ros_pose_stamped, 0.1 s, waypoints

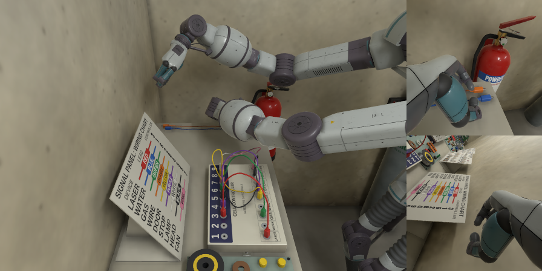R 911 -211 333, 57 10 -82, 12 97 21, 8, tips 24 38 133, 26 79 135, 9 55 93. L 553 -423 29, -63 -5 -77, -8 100 0, 8, tips 24 -38 133, 26 -79 135, 9 -54 93. Base. Camera 703 747 761, 5 -83 -56, -100 -4 -3
right_pose: {position: {x: 0.9114, y: -0.2113, z: 0.3327}, orientation: {x: 0.091, y: 0.949, z: 0.083, w: 0.292}}
right_gripper: {position: 0.0084}
right_thumb: {thumb_x: 0.0241, thumb_y: 0.0378, thumb_z: 0.1331}
right_index: {index_x: 0.0261, index_y: 0.0786, index_z: 0.1355}
right_middle: {middle_x: 0.0088, middle_y: 0.0547, middle_z: 0.0932}
left_pose: {position: {x: 0.5529, y: -0.4228, z: 0.0293}, orientation: {x: 0.038, y: -0.940, z: 0.015, w: 0.338}}
left_gripper: {position: 0.0080}
left_thumb: {thumb_x: 0.0238, thumb_y: -0.0380, thumb_z: 0.1332}
left_index: {index_x: 0.0262, index_y: -0.0785, index_z: 0.1353}
left_middle: {middle_x: 0.0088, middle_y: -0.0543, middle_z: 0.0926}
base: {forward: 0.0000, left: 0.0000, turn_left: 0.000}

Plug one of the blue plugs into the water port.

right_pose: {position: {x: 0.9115, y: -0.2106, z: 0.3317}, orientation: {x: 0.092, y: 0.949, z: 0.082, w: 0.289}}
right_gripper: {position: 0.0086}
right_thumb: {thumb_x: 0.0241, thumb_y: 0.0373, thumb_z: 0.1328}
right_index: {index_x: 0.0264, index_y: 0.0790, index_z: 0.1351}
right_middle: {middle_x: 0.0088, middle_y: 0.0547, middle_z: 0.0934}
left_pose: {position: {x: 0.5375, y: -0.4261, z: 0.0269}, orientation: {x: 0.011, y: -0.945, z: 0.062, w: 0.322}}
left_gripper: {position: 0.0086}
left_thumb: {thumb_x: 0.0230, thumb_y: -0.0376, thumb_z: 0.1327}
left_index: {index_x: 0.0258, index_y: -0.0779, index_z: 0.1353}
left_middle: {middle_x: 0.0088, middle_y: -0.0545, middle_z: 0.0921}
base: {forward: 0.0000, left: -0.0001, turn_left: 0.000}
